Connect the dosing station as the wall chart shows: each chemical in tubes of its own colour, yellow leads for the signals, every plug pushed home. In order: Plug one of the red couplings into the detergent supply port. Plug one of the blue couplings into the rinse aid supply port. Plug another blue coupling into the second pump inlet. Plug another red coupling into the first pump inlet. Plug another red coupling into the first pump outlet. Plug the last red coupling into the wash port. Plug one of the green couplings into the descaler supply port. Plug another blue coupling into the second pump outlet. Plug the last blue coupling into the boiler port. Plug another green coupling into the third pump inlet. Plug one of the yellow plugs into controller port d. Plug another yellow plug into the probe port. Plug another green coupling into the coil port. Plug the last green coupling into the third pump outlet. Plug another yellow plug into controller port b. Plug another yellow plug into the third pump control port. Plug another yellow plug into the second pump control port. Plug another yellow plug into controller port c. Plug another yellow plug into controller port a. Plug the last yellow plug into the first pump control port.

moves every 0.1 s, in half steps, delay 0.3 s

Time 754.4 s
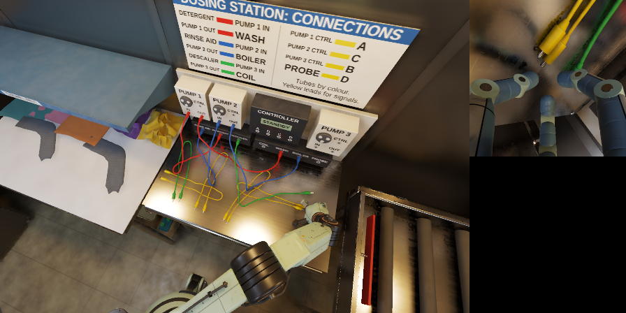C561 R580746319510582556515443581026t500479646i518511646m482510647e511642252

R492502499
R484504501
R480502500
R482500500
R482500496
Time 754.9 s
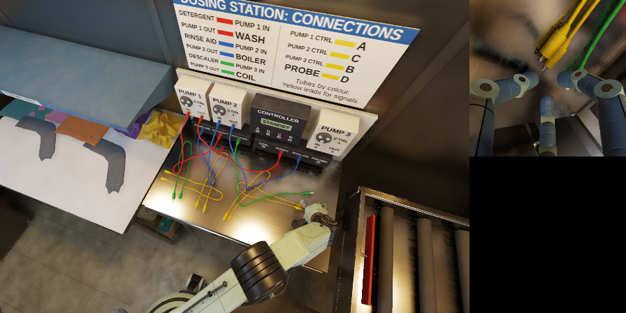C561 R579746319510582556515443581026t500479646i518511646m482510647e511642253

R479502490
R473502482
R470500475
R468500471
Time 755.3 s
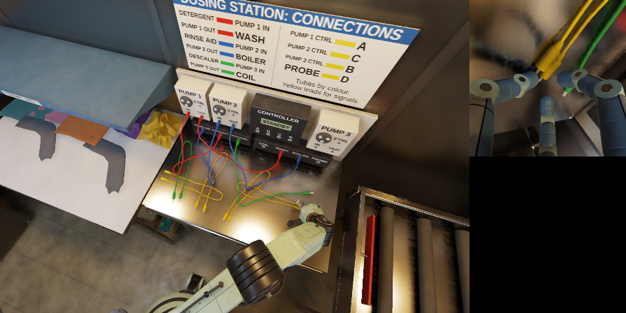C561 R575747318510582556515443581026t500479646i518511646m482510647e509640253

R467500469
R467500469
R466500471
R472500478
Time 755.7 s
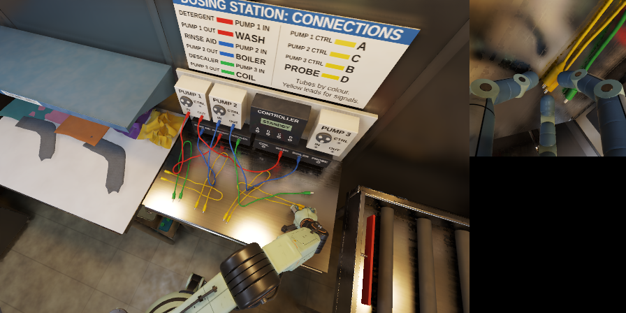C561 R568747313511582557515443580026t500479646i518511646m482510647e506635251

R479500482
R487502491
hold
R500500500
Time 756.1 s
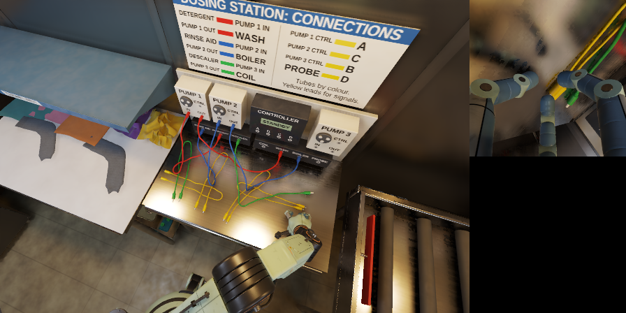C561 R562747307511582556515443581026t500479646i518511646m482510647e502631248

hold
hold
hold
hold
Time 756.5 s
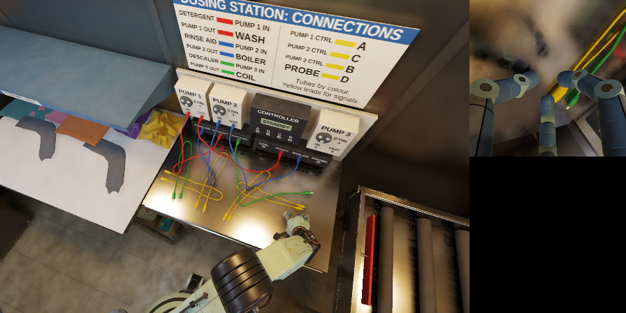C561 R561747306510582556515443581026t500479646i518511646m482510647e501630248

hold
R502500500
R518498502
R538496503
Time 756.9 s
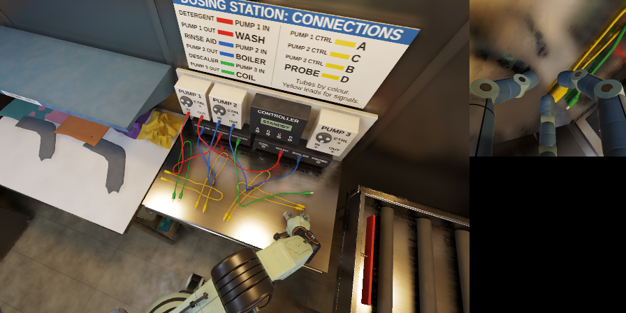C561 R561747306510582556515443581026t500479646i518511646m482510647e502630248

R557500513
R562502525
R549502536
R530502543
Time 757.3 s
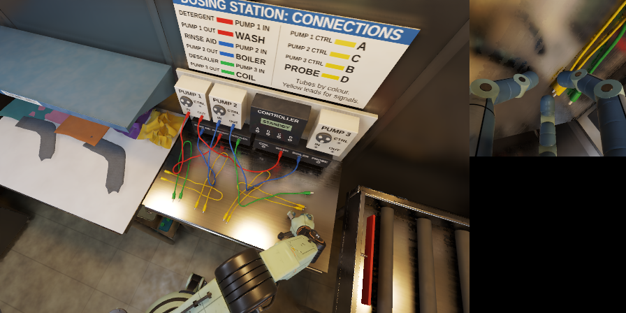C561 R566746307510582556515443581026t500479646i518511646m482510647e503632248

R517500542
R509500537
R505500531
R504498526
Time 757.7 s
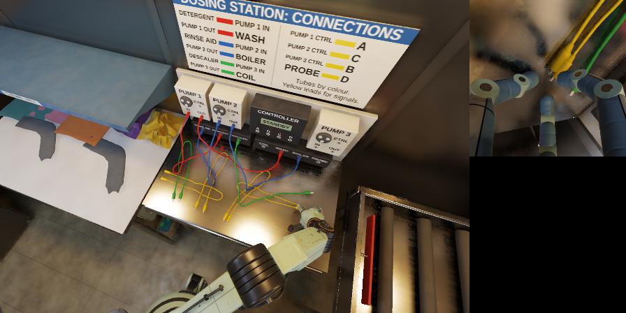C561 R576747315510582556515443581026t500479646i518511646m482510647e509639251

R504496522
R504500522
R504500522
R504500522
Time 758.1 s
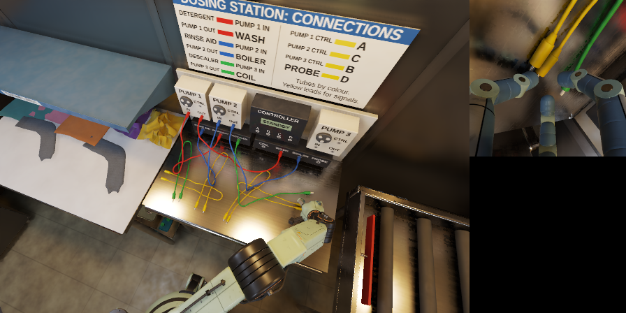C561 R577747321510582556515443581026t500479646i518511646m482510647e510642254

R502500518
R501500512
R501500506
hold
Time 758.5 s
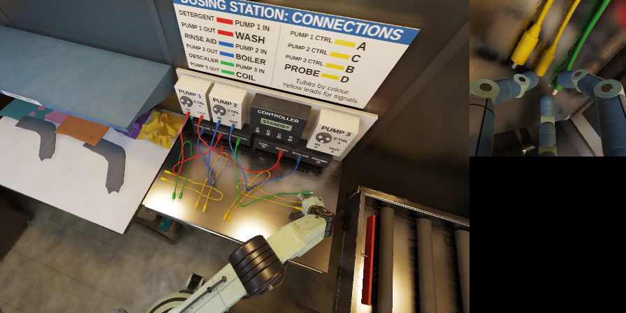C561 R578747326510582556515443581026t500479646i518511646m482510647e510644256

R500500502
hold
R500500500
hold
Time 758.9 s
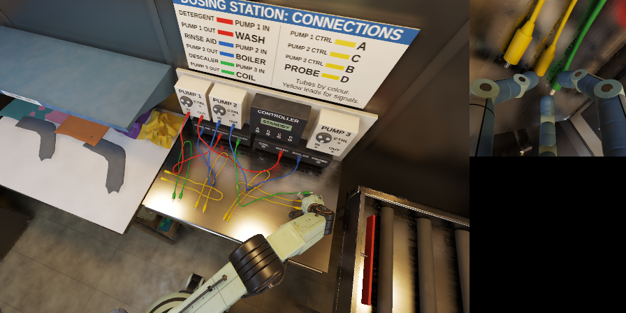C561 R578747327510582556515443581026t500479646i518511646m482510647e510645257

hold
R498492498i499499499m502499499
R498482496502502500500t500505498i493496497m508496497
R500478496504504500500t500503499i496498498m504498498
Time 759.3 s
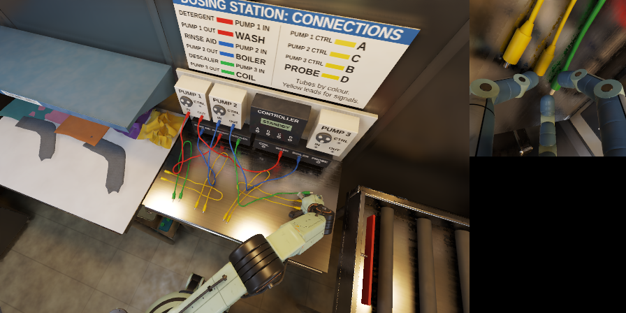C561 R578747328510582556515443581026t500479646i518511646m482510647e510645257

R502480498508506501500t500507497i491495496m509495496
R502486498512510505500t500497502i503502502m497502502
R500492498515512507500t500501500i498499500m502499500
R500494500517514508500t500496502i506503503m494503503
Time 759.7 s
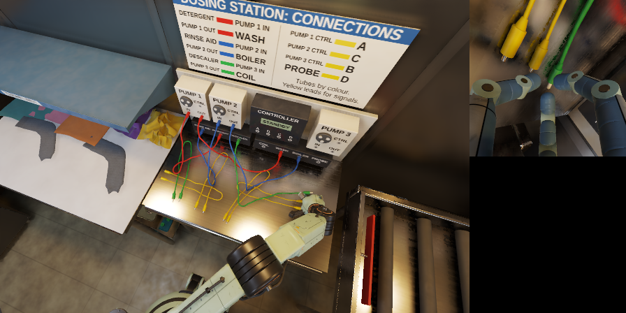C561 R578743327511581558516441579016t500483645i514508644m487508644e509643256

R500494500517514510500
R500492502517516510500i504502502
R500492502517516508500
R500492500517518508500
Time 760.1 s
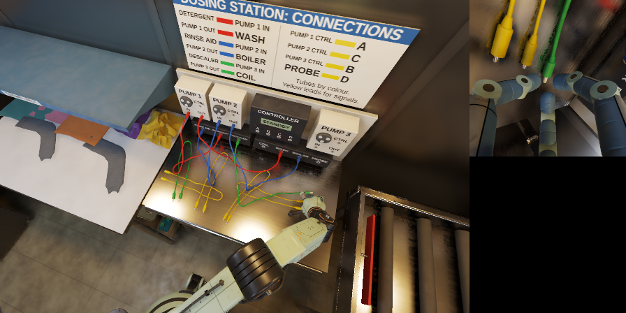C561 R578741327513574566527433569018t500482646i514508645m486508646e509641254

R500492500517520508500
R498492502519522508500
R498492502519522508500
R498492504520524506500
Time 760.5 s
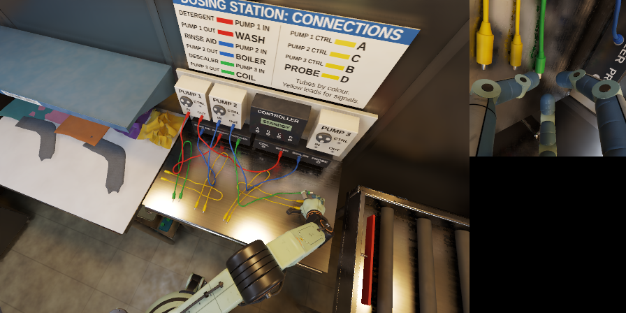C561 R578739328518566573540427556023t500481646i517510647m483509647e509640253

R500492504520528506500
R500490504518528506500
R497490506518528504500
R497492506518530504500
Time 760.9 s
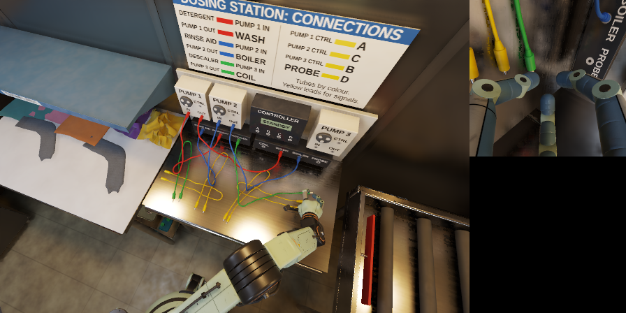C561 R578737328529556578552423536023t500481646i517510647m483509647e507638253

R499492506516532503500
R499494508514532501500
R499496510512532501500
R501496510510534501500
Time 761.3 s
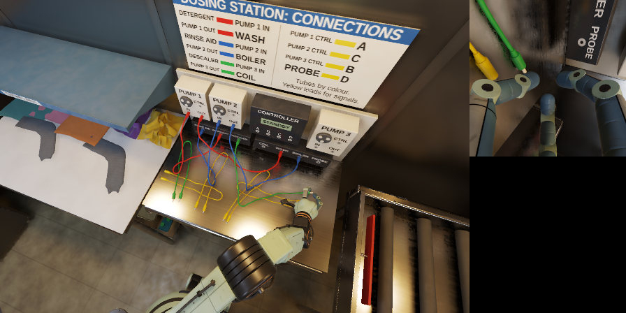C561 R578735329544547576561422513023t500481646i517510647m483509647e504637255

R499498512510536501500
R497500512508534501500
R497502510508534501500
R499502510506536501500
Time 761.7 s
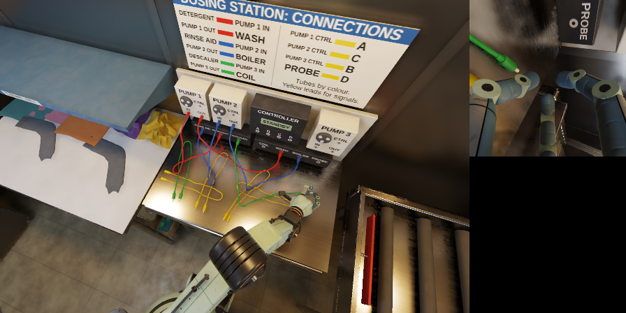C561 R579733331562541567562422491023t500481646i517510647m483509647e500636259

R499502510506536503500
R499504510506534504500
R501504508508534505500
R501506508507536507500
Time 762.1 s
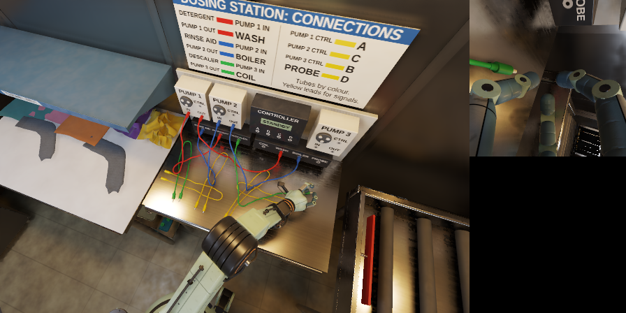C561 R579734333577539551558424471023t500481646i517510647m483510647e495638266

R499506508507534509500
R499508508507532511500
R501510508509532513500
R501510506511532515500
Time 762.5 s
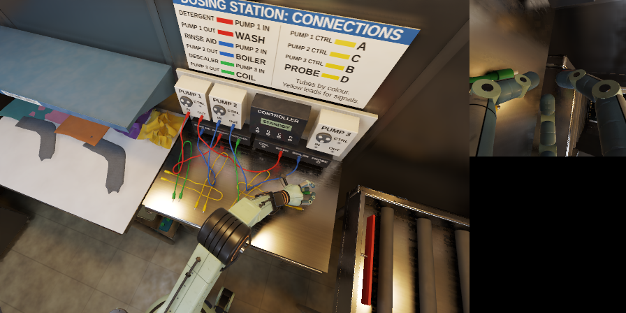C561 R579735334586540532551428453023t500481646i517510647m483510647e491641272

R499510506511530515500
R501508506511530515500
R501508506513528517500
R501510506512526519500
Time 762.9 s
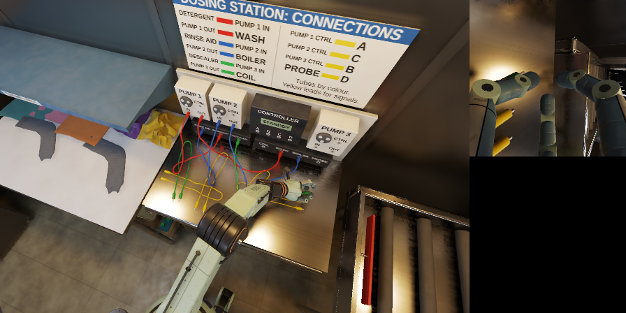C561 R579737335587547515545437437023t500481646i517510647m483509647e490645276

R501508506514526519500
R502510504514524519500
R502510502512520519500
R502506502513516517500
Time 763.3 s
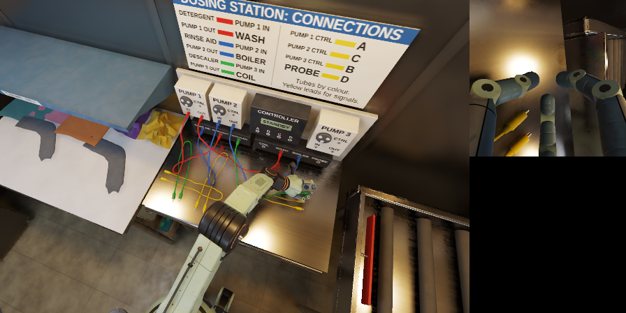C561 R580739336582558502538449423023t500481646i517510647m483509647e490648279

R502506502511512515500
R502512500505508510500
R500516500502506504500
R500510500
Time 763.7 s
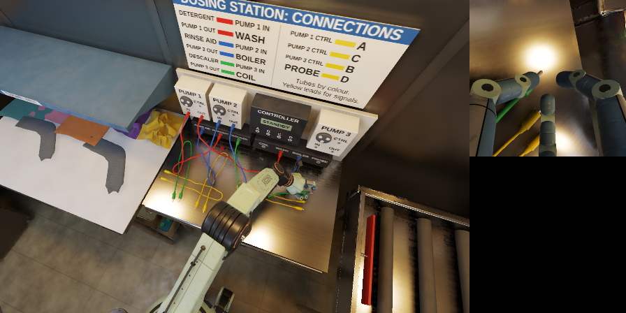C561 R579741337573568497532462413023t500481646i517510647m483509647e492651279

hold
hold
hold
R500510500500498500500
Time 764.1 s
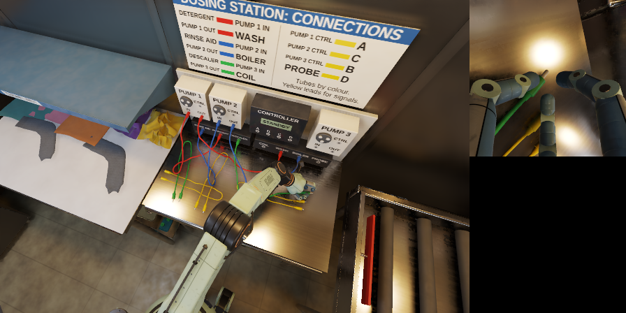C561 R579744337571571496530465411023t500481646i517510647m483509647e493653280

R498520500
R498520498
R498516500502498500500
R498512500
R498508500
